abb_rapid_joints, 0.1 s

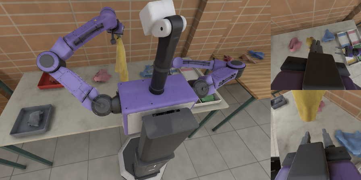R joints 133 79 36 135 -58 -22 -27, 439 -125 1017, 38 77 -50, 90 -44 0, 44. L joints 129 47 90 107 -57 -87 65, 517 94 1282, 63 -31 -71, -45 -90 0, 2. Torso joints 754. Base. Camera -283 189 1667, 63 -17 -76, -23 -97 3
T_ROB_R: MoveAbsJ [133.1,79.1,35.8,135.3,-58.3,-22.5,-27.3], vmax, fine, tool0;
T_ROB_R: g_MoveTo 43.7;
T_ROB_L: MoveAbsJ [129.3,46.7,90.3,107.5,-57.3,-87.1,65.4], vmax, fine, tool0;
T_ROB_L: g_MoveTo 2.4;
Set_torso [753.7];
Set_base [0.0,0.0,0.0];

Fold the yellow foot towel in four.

T_ROB_L: g_MoveTo 5.3;
